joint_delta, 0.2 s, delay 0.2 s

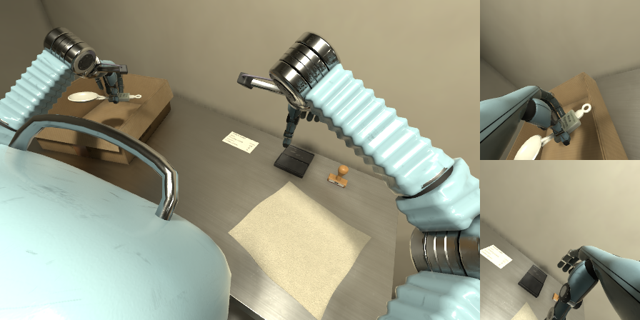R joints 106 45 -54 97 61 -98 68, 599 -1 1167, 0 0 -100, 100 0 0, 108, tips 16 23 126, 25 155 127, 7 155 127, -11 156 122, -28 156 103. L joints 31 79 15 95 45 -94 42, 525 566 1086, 0 -1 -100, -72 -69 0, 36, tips 16 -64 127, 24 -116 127, 6 -116 127, -11 -116 123, -28 -113 106. Torso joints 329. Camera 135 -91 1462, 66 33 -68, 51 -85 9

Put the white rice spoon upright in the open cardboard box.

R500500500499500500500500 L664492333317338450622485t501487498i499510499m500505499r500503500l500500500
